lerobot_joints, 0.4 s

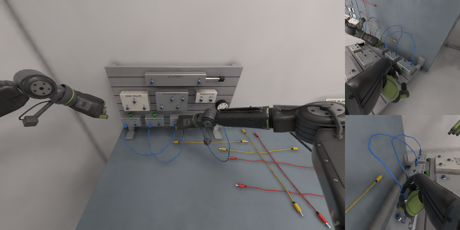R joints 100 31 -120 89 83 -15 -40, 609 -62 978, 67 -2 -74, -4 100 -7, 2, tips 18 34 106, 19 57 108, 7 44 64, -10 41 57, -21 40 52. L joints 117 70 -103 105 97 -62 -84, 530 339 1144, 73 30 -61, 6 87 50, 13, tips 17 -27 107, 17 -67 108, 6 -43 74, -10 -41 66, -21 -39 60. Torso joints 463. Base. Head 0 37. Camera 110 1 1446, 80 0 -61, 0 -100 0
{"right_j1.pos": 99.9, "right_j2.pos": 30.7, "right_j3.pos": -120.2, "right_j4.pos": 89.4, "right_j5.pos": 83.2, "right_j6.pos": -15.3, "right_j7.pos": -40.4, "right_grip.pos": 2, "right_thumb_x.pos": 18.5, "right_thumb_y.pos": 33.8, "right_thumb_z.pos": 106.1, "right_index_x.pos": 19.5, "right_index_y.pos": 56.8, "right_index_z.pos": 107.6, "right_middle_x.pos": 6.7, "right_middle_y.pos": 44.4, "right_middle_z.pos": 63.6, "right_ring_x.pos": -9.5, "right_ring_y.pos": 41.3, "right_ring_z.pos": 56.8, "right_little_x.pos": -21.2, "right_little_y.pos": 40.3, "right_little_z.pos": 51.9, "left_j1.pos": 117.0, "left_j2.pos": 70.3, "left_j3.pos": -103.2, "left_j4.pos": 105.0, "left_j5.pos": 96.6, "left_j6.pos": -61.9, "left_j7.pos": -84.4, "left_grip.pos": 14, "left_thumb_x.pos": 17.2, "left_thumb_y.pos": -27.1, "left_thumb_z.pos": 106.6, "left_index_x.pos": 17.4, "left_index_y.pos": -66.8, "left_index_z.pos": 107.7, "left_middle_x.pos": 6.5, "left_middle_y.pos": -43.4, "left_middle_z.pos": 74.4, "left_ring_x.pos": -10.3, "left_ring_y.pos": -40.5, "left_ring_z.pos": 65.8, "left_little_x.pos": -21.4, "left_little_y.pos": -39.1, "left_little_z.pos": 59.6, "t1.pos": 463.0, "forward.pos": 0.0, "left.pos": 0.0, "turn_left.pos": 0.0, "pan.pos": 0.0, "tilt.pos": 37.1}

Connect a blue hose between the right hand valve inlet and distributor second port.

{"right_j1.pos": 99.5, "right_j2.pos": 30.2, "right_j3.pos": -119.8, "right_j4.pos": 87.8, "right_j5.pos": 86.5, "right_j6.pos": -15.4, "right_j7.pos": -43.7, "right_grip.pos": 0, "right_thumb_x.pos": 19.6, "right_thumb_y.pos": 48.4, "right_thumb_z.pos": 98.4, "right_index_x.pos": 21.7, "right_index_y.pos": 42.3, "right_index_z.pos": 99.0, "right_middle_x.pos": 6.7, "right_middle_y.pos": 44.9, "right_middle_z.pos": 63.1, "right_ring_x.pos": -10.1, "right_ring_y.pos": 41.9, "right_ring_z.pos": 56.2, "right_little_x.pos": -21.2, "right_little_y.pos": 41.3, "right_little_z.pos": 51.0, "left_j1.pos": 116.8, "left_j2.pos": 70.1, "left_j3.pos": -103.3, "left_j4.pos": 104.7, "left_j5.pos": 96.7, "left_j6.pos": -61.8, "left_j7.pos": -84.6, "left_grip.pos": 14, "left_thumb_x.pos": 17.4, "left_thumb_y.pos": -26.7, "left_thumb_z.pos": 106.2, "left_index_x.pos": 16.9, "left_index_y.pos": -66.8, "left_index_z.pos": 107.8, "left_middle_x.pos": 6.5, "left_middle_y.pos": -43.5, "left_middle_z.pos": 74.6, "left_ring_x.pos": -10.4, "left_ring_y.pos": -40.2, "left_ring_z.pos": 65.3, "left_little_x.pos": -21.2, "left_little_y.pos": -39.1, "left_little_z.pos": 59.7, "t1.pos": 463.1, "forward.pos": 0.0, "left.pos": 0.0, "turn_left.pos": 0.0, "pan.pos": -0.1, "tilt.pos": 37.1}
